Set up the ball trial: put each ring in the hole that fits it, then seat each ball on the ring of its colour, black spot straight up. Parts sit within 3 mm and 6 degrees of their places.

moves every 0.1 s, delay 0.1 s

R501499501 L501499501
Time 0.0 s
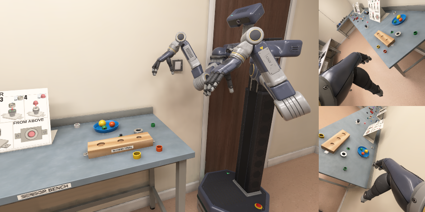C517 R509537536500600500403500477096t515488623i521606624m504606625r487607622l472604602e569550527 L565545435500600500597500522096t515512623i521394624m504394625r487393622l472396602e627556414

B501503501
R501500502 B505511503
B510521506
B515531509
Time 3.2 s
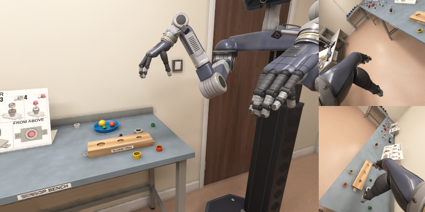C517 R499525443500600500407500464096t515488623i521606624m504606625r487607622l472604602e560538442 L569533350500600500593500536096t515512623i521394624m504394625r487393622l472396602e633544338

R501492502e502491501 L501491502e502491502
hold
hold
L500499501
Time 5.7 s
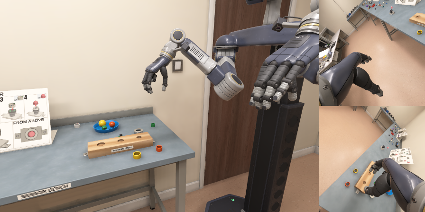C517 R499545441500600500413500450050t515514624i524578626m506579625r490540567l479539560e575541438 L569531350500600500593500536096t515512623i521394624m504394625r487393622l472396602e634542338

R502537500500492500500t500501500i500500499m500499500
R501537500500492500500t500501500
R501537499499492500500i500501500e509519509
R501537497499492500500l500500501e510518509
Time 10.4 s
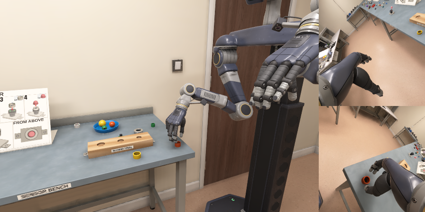C517 R523604446500600500440500420047t515516624i524577625m506577625r490541566l479539560e607581473 L569531350500600500593500536096t515512623i521394624m504394625r487393622l472396602e634542338

R500511501
R500509501
R501508501e503499500
R501506502
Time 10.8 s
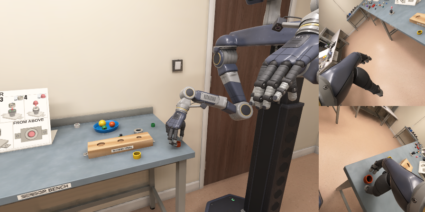C517 R523608446500600500440500420047t515516624i524577625m506577625r490541566l479539560e609581475 L569531350500600500593500536096t515512623i521394624m504394625r487393622l472396602e634542338

hold
R500501502
hold
hold
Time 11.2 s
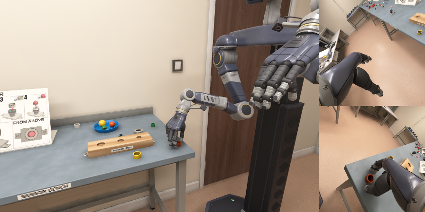C517 R523610446500600500440500420047t515516624i524577625m506577625r490541566l479539560e609581475 L569531350500600500593500536096t515512623i521394624m504394625r487393622l472396602e634542338

hold
Rt500505500i500495500m500495500
hold
Rt500505500i500495500m500495500
Rt500504500i500495500m500495500
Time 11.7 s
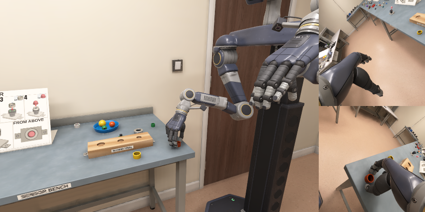C517 R523610446500600500440500420037t515520624i524572625m506572625r490541566l479539560e609581475 L569531350500600500593500536096t515512623i521394624m504394625r487393622l472396602e634542338

Rt500504500i500495500m500495500
Rt500504500i500495500m500495500
Rt500504500i500495500m500495500
Rt499504500i500495500m500495500
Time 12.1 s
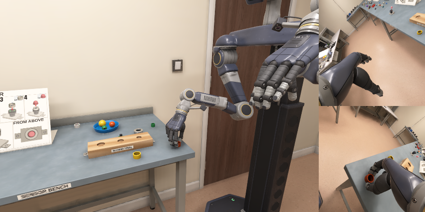C517 R523610446500600500440500420026t516525624i524566626m506566625r490541566l479539560e609581475 L569531350500600500593500536096t515512623i521394624m504394625r487393622l472396602e634542338

Rt499504500i500494500m500495500
Rt500501500i500499500m500499500
Rt501507499i499497499m500498499l500500499
Rt502513497i499495498m500496498r500500497l501500497
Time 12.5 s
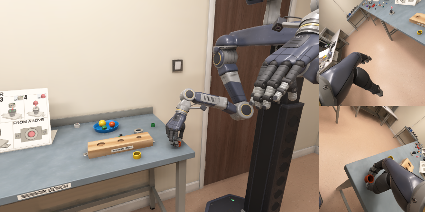C517 R523610446500600500440500420024t515525625i524564626m506564626r490541566l479539560e609581475 L569531350500600500593500536096t515512623i521394624m504394625r487393622l472396602e634542338

Rt502516496i499493498m500493497
Rr500500497l501501497
Rt501515496i498491498m500492497r500500497l501500497
Rl500500498
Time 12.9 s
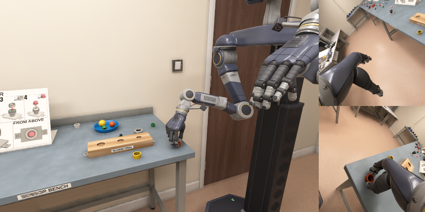C517 R523610446500600500440500420022t515527624i524564626m506563625r490541562l479539556e609581475 L569531350500600500593500536096t515512623i521394624m504394625r487393622l472396602e634542338

Rr500500497l500500498
hold
Ri499491497r500501497l500501498
R501498501
R501496501
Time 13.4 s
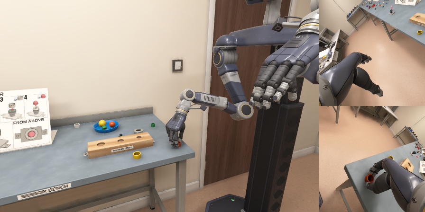C517 R523610446500600500440500420021t515527625i524563626m506563625r491541558l479540553e609581475 L569531350500600500593500536096t515512623i521394624m504394625r487393622l472396602e634542338

R501492501t502516496r499501498l500501499
R501487501
R500482501
R499477501r500501499l500501499
